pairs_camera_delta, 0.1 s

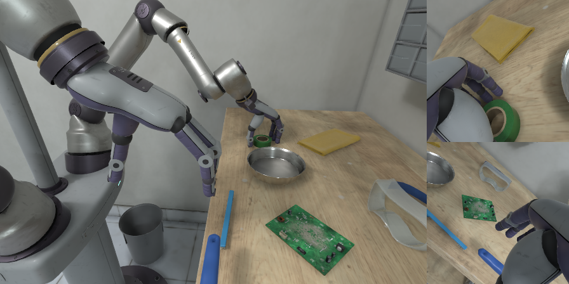R -70 42 312, 0 88 47, 100 -1 2, 106, tips 16 -12 136, 28 115 137, 6 116 138, -18 116 134. L 167 -4 762, 0 88 48, -94 17 -30, 80, tips 17 -3 136, 27 -99 138, 6 -100 138, -16 -101 134. Camera 372, 0 -88 -47

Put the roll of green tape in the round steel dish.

R: position x=+0 y=+0 z=+0 | L: position x=+0 y=+0 z=-2 rotation rx=-0.1 ry=-0.1 rz=+0.1 grip=-22 thumb thumb_x=+0 thumb_y=-13 thumb_z=+0 index index_x=-1 index_y=+12 index_z=+0 middle middle_x=+0 middle_y=+12 middle_z=+0 ring ring_x=+1 ring_y=+12 ring_z=+0
